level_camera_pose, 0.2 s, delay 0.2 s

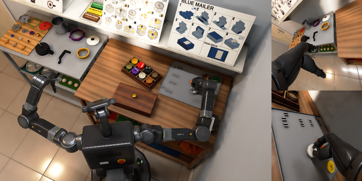R 388 1414 810, 1 100 0, -27 0 96, 4, tips 16 36 124, 24 54 125, 6 56 125, -9 40 59, -21 40 53. L -563 1242 761, 0 100 0, 11 0 -99, 96, tips 15 12 123, 21 -106 124, 4 -106 125, -13 -107 122, -28 -104 102. Base. Camera 1471, -2 87 49, 100 3 0
R597854453501600500473500596004t500500500i500500500m500500500r500500500l500500500 L359811440500600500511500401096t500500500i500500500m500500500r500500500l500500500 B500500500

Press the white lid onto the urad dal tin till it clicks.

R571848460505600502472499596000t501511496i499495498m500493497r499501497l500501497
